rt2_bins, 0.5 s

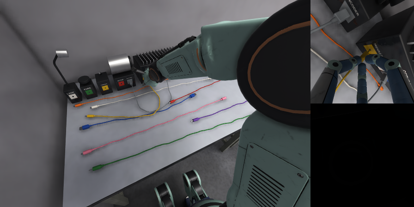R 604 22 56, 71 0 -70, 35 -87 35, 8, tips 0 -11 147, 13 8 146, -9 5 147. Base. Camera 89 181 466, 62 -24 -75, -37 -93 0

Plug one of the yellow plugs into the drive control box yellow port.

0 130 128 128 128 128 128 242 128 128 127 128 128 128 128 128 128 128 128 128
